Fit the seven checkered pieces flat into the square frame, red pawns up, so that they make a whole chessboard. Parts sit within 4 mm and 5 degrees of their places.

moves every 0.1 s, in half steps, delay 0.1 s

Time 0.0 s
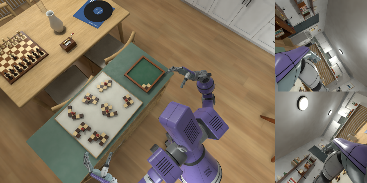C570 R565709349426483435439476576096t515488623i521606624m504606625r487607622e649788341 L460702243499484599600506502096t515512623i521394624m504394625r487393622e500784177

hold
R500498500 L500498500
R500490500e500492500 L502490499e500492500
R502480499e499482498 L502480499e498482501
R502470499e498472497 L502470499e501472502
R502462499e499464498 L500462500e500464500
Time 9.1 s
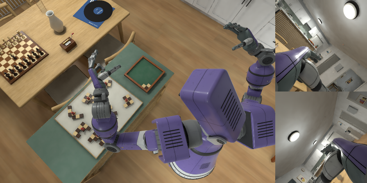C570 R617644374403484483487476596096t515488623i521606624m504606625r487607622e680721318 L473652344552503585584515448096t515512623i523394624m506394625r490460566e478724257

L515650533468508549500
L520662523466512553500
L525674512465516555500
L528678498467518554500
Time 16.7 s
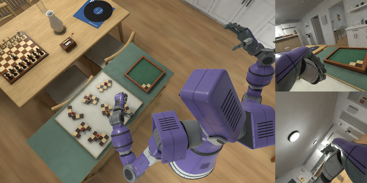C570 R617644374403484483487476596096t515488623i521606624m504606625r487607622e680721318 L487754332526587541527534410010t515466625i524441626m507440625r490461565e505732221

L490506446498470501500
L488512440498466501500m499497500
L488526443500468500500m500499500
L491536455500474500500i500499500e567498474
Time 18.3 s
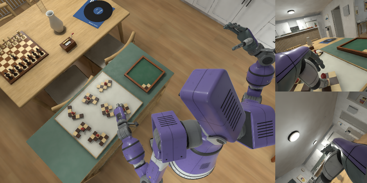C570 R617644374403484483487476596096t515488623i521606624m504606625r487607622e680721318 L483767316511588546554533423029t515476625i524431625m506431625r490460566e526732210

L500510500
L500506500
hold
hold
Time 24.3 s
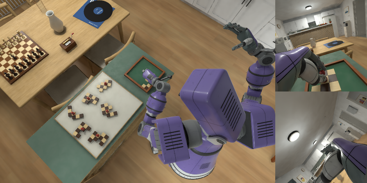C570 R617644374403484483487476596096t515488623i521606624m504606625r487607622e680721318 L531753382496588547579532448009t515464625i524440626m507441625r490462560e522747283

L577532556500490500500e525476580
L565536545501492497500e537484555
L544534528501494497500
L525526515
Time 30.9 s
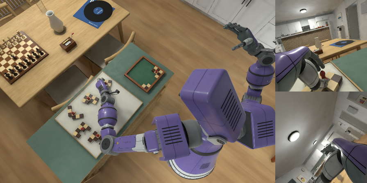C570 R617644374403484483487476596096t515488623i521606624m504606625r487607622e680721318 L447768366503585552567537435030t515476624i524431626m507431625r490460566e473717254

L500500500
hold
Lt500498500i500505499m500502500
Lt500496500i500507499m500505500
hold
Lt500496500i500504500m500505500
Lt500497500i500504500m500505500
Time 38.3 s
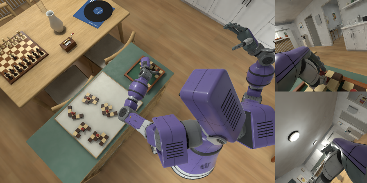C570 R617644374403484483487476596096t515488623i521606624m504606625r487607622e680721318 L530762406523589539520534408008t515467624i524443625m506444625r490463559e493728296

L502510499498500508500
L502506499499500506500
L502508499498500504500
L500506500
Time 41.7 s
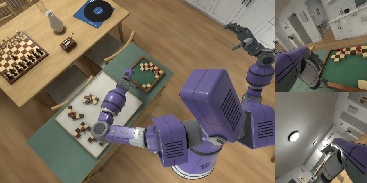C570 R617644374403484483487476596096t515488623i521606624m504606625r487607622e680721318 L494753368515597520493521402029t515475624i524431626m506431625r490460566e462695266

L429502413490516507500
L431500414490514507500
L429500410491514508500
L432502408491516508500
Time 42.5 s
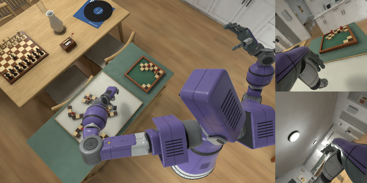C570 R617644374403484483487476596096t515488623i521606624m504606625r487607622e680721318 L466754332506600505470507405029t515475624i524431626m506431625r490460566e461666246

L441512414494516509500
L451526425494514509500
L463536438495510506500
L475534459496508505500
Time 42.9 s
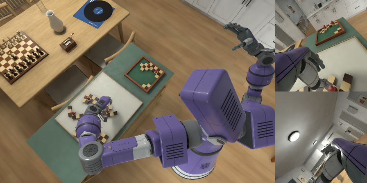C570 R617644374403484483487476596096t515488623i521606624m504606625r487607622e680721318 L456758316501600501461502408029t515475624i524431626m506431625r490460566e462664241

L486522480
L495510493
hold
hold
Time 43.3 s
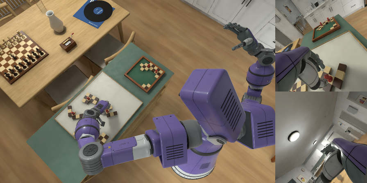C570 R617644374403484483487476596096t515488623i521606624m504606625r487607622e680721318 L454761313500600501460501409029t515475624i524431626m506431625r490460566e462665241

L501508502
L501516502498500501500
L499524503
L498526501
L500522500
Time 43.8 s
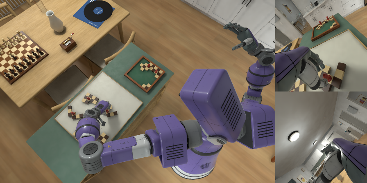C570 R617644374403484483487476596096t515488623i521606624m504606625r487607622e680721318 L454765313500600500459500409029t515475624i524431626m506431625r490460566e462667243

L500518500
L500510500
L500506500
hold
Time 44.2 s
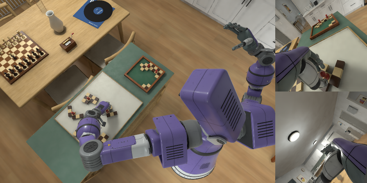C570 R617644374403484483487476596096t515488623i521606624m504606625r487607622e680721318 L454768313499600500460500409029t515475624i524431626m506431625r490460566e461669244

L500502500
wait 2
Lt500497500i500504500m500503500
Lt500495500i500506500m500505500
Lt500495500i500506500m500505500
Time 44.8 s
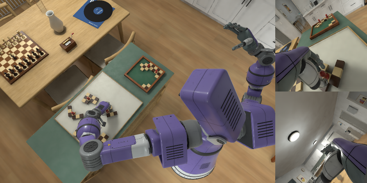C570 R617644374403484483487476596096t515488623i521606624m504606625r487607622e680721318 L454768313499600500460500409023t515473624i524435626m506434625r490460566e461669244

Lt500495500i500506500m500505500
Lt500496500i500506500m500505500
Lt500496500i500506500m500505500
Lt500495500i500507500m500506500
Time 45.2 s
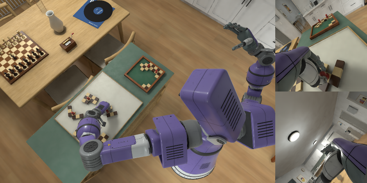C570 R617644374403484483487476596096t515488623i521606624m504606625r487607622e680721318 L454768313499600500460500409012t515468625i524441626m506440626r490460566e461669244

Lt500500499i499502500m500506500
Lt500501500i499501499m500506500
Lt501494498i499505498m500501498
Lt501487497i499507498m500501498r500500498
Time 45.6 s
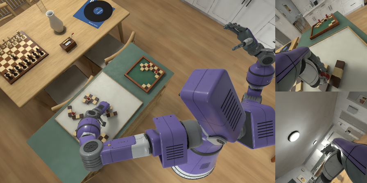C570 R617644374403484483487476596096t515488623i521606624m504606625r487607622e680721318 L454768313499600500460500409010t515469625i524444626m506445626r490460566e461669244

Lt501489498r500500497
Lr500500497
Lm500503499
Li499505499r500501499
Lr500501499
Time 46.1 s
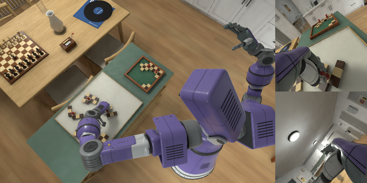C570 R617644374403484483487476596096t515488623i521606624m504606625r487607622e680721318 L454768313499600500460500409008t515467625i525444627m506443625r490461562e461669244

Li499505498r500501499
Lr500501498
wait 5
L500494500
L500488500
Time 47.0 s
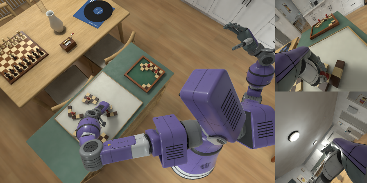C570 R617644374403484483487476596096t515488623i521606624m504606625r487607622e680721318 L454768313499600500460500409008t515466625i525443626m506443625r490462560e461669244

L500474500
L500460500
L500448500
L501448502499500498500
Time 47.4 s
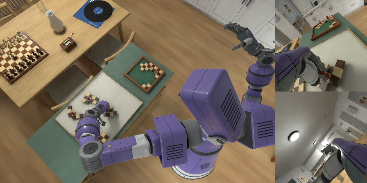C570 R617644374403484483487476596096t515488623i521606624m504606625r487607622e680721318 L454762313499600500460500409008t515466625i525443626m506443625r490462560e462664241

L501458502
L500470500
L500484500
hold
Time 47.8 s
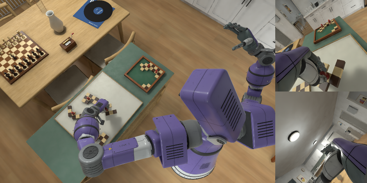C570 R617644374403484483487476596096t515488623i521606624m504606625r487607622e680721318 L454754313500600499460499408008t515466625i525443626m506443625r490462560e463661239

hold
hold
Le501506494
L500498500e501516487
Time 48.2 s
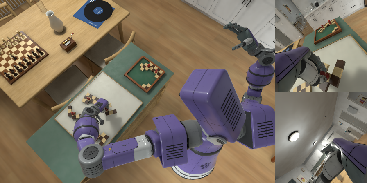C570 R617644374403484483487476596096t515488623i521606624m504606625r487607622e680721318 L454754314500600499460500408008t515466625i525443626m506443625r490462560e463661239

Le501520484
Le501520487
Le503520486
Le503520486
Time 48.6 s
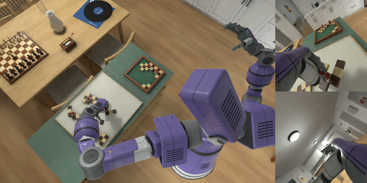C570 R617644374403484483487476596096t515488623i521606624m504606625r487607622e680721318 L454754314500600499460500409008t515466625i525443626m506443625r490462560e464665236

Le503522486
Le502522489
Le504522485
Le504524488
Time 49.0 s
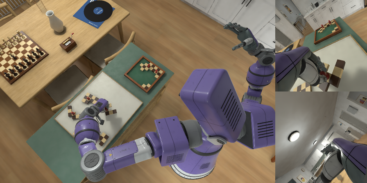C570 R617644374403484483487476596096t515488623i521606624m504606625r487607622e680721318 L454754314500600499460500409008t515466625i525443626m506443625r490462560e464670233

Le504524488
Le503524491
L501494502500498500500
L505488504500496500500
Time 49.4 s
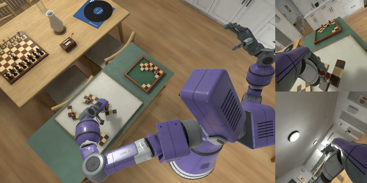C570 R617644374403484483487476596096t515488623i521606624m504606625r487607622e680721318 L454754314500600500460500408008t515466625i525443626m506443625r490462560e465674231

L513478515501488502500
L522474526501478502500
L529480536498470501500
L537490543500464500500
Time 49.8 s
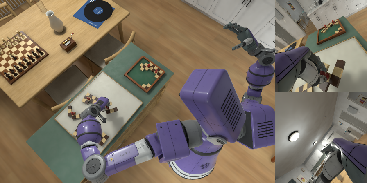C570 R617644374403484483487476596096t515488623i521606624m504606625r487607622e680721318 L457749317499600500470499405008t515466625i525443626m506443625r490462560e465671230

L542498547500462500500
L543500546500462500500
L544500547501460502500e489510527
L542498547503460501500
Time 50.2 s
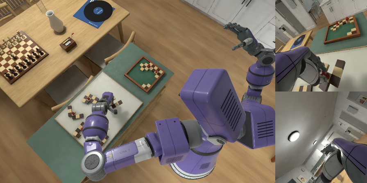C570 R617644374403484483487476596096t515488623i521606624m504606625r487607622e680721318 L465749326499600499496499400008t515466625i525443626m506443626r490462560e463671236

L543498548503460501500
L540500545500460500500
L542498547501460502500
L542498547501460502500
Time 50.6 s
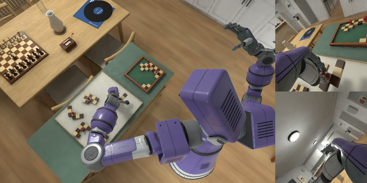C570 R617644374403484483487476596096t515488623i521606624m504606625r487607622e680721318 L474749336499600499524499403008t515466625i525443626m506443626r490462560e461674246

L543498546501460502500
L546498546501460502500
L546500546500460500500
L545502544500460500500
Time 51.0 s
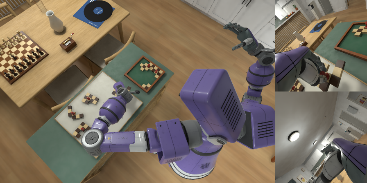C570 R617644374403484483487476596096t515488623i521606624m504606625r487607622e680721318 L483749345498600499549500413008t515466625i525443626m506443626r490462560e460678263

L547500543500460500500
L548500542498462501500
L548502542498462501500e528516605
L549502544499460503500e535514604
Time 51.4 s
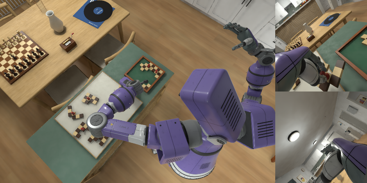C570 R617644374403484483487476596096t515488623i521606624m504606625r487607622e680721318 L492749354499600498571500430008t515466625i525443626m506443626r490462560e463683284

L547500543499460503500e542510600
L548498542500462500500e547508594
L547500541500462500500e551510586
L548500542498462501500
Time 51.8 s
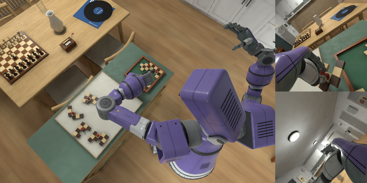C570 R617644374403484483487476596096t515488623i521606624m504606625r487607622e680721318 L502749363499600498588500453008t515466625i525443626m506443626r490462560e473685303

L550500541498462501500
L551502540498462501500
L551500540500462500500e568498568
L550500541500462500500e571480568
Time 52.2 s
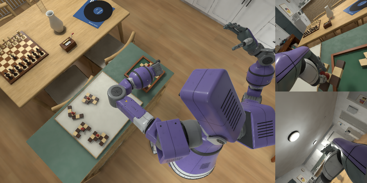C570 R617644374403484483487476596096t515488623i521606624m504606625r487607622e680721318 L512749371499600497598500479008t515466625i525443626m506443626r490462560e486687318

L550498541500462500500e576472565
L549502537500462500500e577478556
L546500536500464500500e576480547
L539508529500470500500e568490536
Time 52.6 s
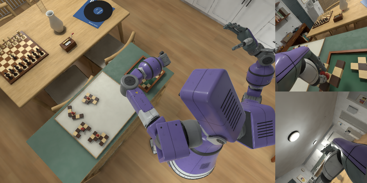C570 R617644374403484483487476596096t515488623i521606624m504606625r487607622e680721318 L523749379500600496600500506008t515466625i525443626m506443626r490462560e502683330

L526516521500480500500e550502524
L515526511500488500500
L508540504500494500500
L504544502
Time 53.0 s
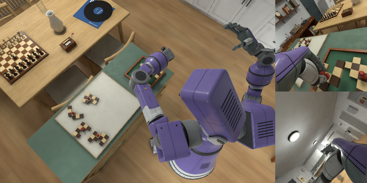C570 R617644374403484483487476596096t515488623i521606624m504606625r487607622e680721318 L528754383500600496598501520008t515466625i525443626m506443626r490462560e510685333

L501542502
L498534501
L500522500
L500510500
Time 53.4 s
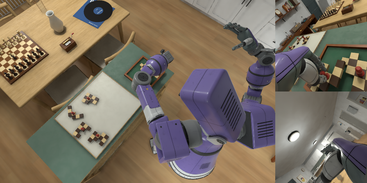C570 R617644374403484483487476596096t515488623i521606624m504606625r487607622e680721318 L528761383500600496598500520008t515466625i525443626m506443626r490462560e512689333

hold
hold
hold
L502504499499500503500
L502508499498500504500
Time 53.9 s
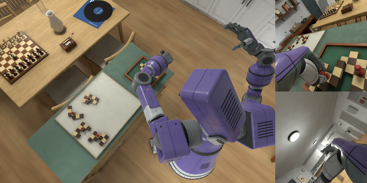C570 R617644374403484483487476596096t515488623i521606624m504606625r487607622e680721318 L528762383500600496598501520008t515466625i525443626m506443626r490462560e512689333

L502510499
L500506500
L500504500
L500506500
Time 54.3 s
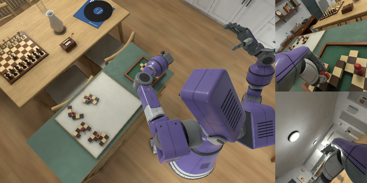C570 R617644374403484483487476596096t515488623i521606624m504606625r487607622e680721318 L528764383499600495598502520008t515466625i525443626m506443626r490462560e514690333

L500508500
L502510499
L502510499
L500510500
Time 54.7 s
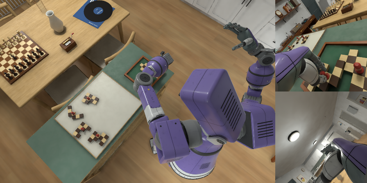C570 R617644374403484483487476596096t515488623i521606624m504606625r487607622e680721318 L528766383499600495598502520008t515466625i525443626m506443626r490462560e514692333

L500508500
L500506500
hold
hold
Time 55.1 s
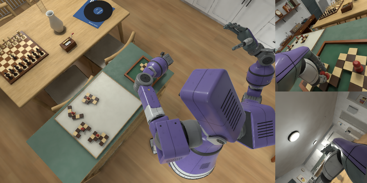C570 R617644374403484483487476596096t515488623i521606624m504606625r487607622e680721318 L528767383499600495598502520008t515466625i525443626m506443626r490462560e514692333

Lt501494499i499504499m500502499r500500499
Lt500498500i500501500m500501500
L500498500t500501500i500499500m500499500r500500501
L500496500t500501500i500499500m500499500r500500501
L500490500t500502500i500498500m500498500
L499482498t500502500i500498500m500497500
L496464498500502500500t500505499i499493499m500494499r500500501
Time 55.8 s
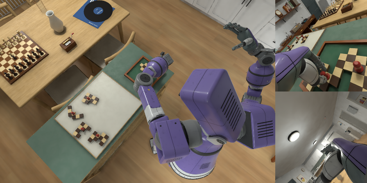C570 R617644374403484483487476596096t515488623i521606624m504606625r487607622e680721318 L528766383499600495598502520012t514469625i525441627m506441626r490462560e514691333

L491450497500504500500t501509499i499489499m500490499r500499503e476464500
L470446491500512500500t501506499i499491499m500492500r500499504
L448454484500520500500i499496500r500499504
L421470476500528500500
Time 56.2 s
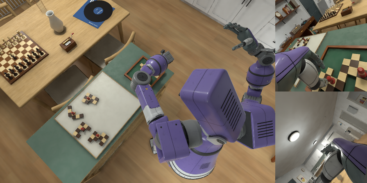C570 R617644374403484483487476596096t515488623i521606624m504606625r487607622e680721318 L524756381498600496599502514030t515476624i524431625m507431625r490461564e505684331

L404486473500536500500t500499500r500499501
L396498469500538500500e403472436
L395498467502540499500
L396498462502540499500
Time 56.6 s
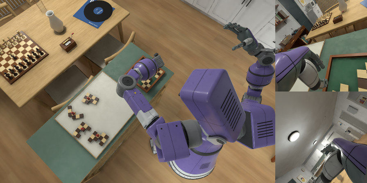C570 R617644374403484483487476596096t515488623i521606624m504606625r487607622e680721318 L505753376497600497599502489029t515475624i524431626m506431625r490460565e485678318

L394500458500540500500
L395500460499538498500e425482401
L394500461501540497500r500500501e434484393
L398500461502540499500e443490389
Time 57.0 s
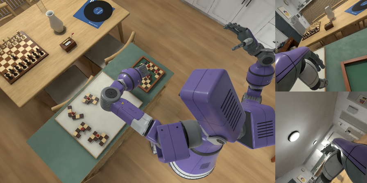C570 R617644374403484483487476596096t515488623i521606624m504606625r487607622e680721318 L484753368498600498592501462029t515475624i523431626m506431625r490460566e469675298

L395500456502540499500e453496385
L392502452502540499500e462500383
L394498454502540499500
L397502452500540500500
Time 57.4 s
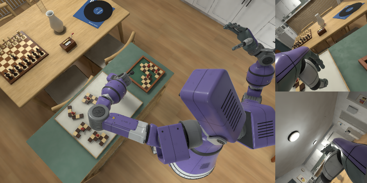C570 R617644374403484483487476596096t515488623i521606624m504606625r487607622e680721318 L462753359498600499578501437029t515475624i523431626m506431625r490460566e461675275

L397500452502540499500
L399500451501540497500
L401500451499538498500
L408504454500536500500
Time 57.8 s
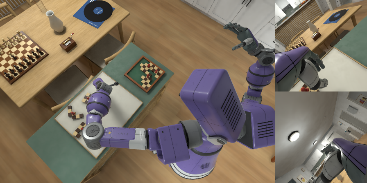C570 R617644374403484483487476596096t515488623i521606624m504606625r487607622e680721318 L441754349500600499557500418029t515475624i523431626m506431625r490460566e459676259

L415508457502534499500
L425518461502532499500
L432530464500528500500
L446534471500522500500
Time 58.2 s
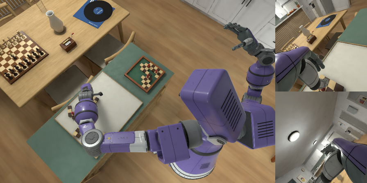C570 R617644374403484483487476596096t515488623i521606624m504606625r487607622e680721318 L424756340500600500536500407029t515475624i523431626m506431625r490460566e459677257

L466526482501514502500
L486514493501508502500
hold
hold
